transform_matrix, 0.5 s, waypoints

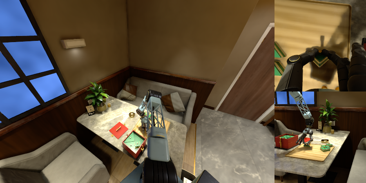R 561 -447 76, -42 -21 -88, -45 90 -1, 8, tips 0 -18 175, 30 107 171, 0 14 177, -30 95 176. Base. Camera 12 150 1172, 67 -50 -55, -60 -80 0
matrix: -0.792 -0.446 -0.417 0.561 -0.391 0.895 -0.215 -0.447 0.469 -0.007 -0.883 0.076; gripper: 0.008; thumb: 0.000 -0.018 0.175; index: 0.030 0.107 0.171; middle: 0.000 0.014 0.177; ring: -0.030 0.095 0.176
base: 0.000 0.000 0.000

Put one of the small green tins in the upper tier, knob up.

matrix: -0.548 -0.450 -0.705 0.526 -0.258 0.893 -0.369 -0.485 0.796 -0.020 -0.605 0.077; gripper: 0.000; thumb: 0.000 -0.010 0.173; middle: 0.000 0.003 0.172
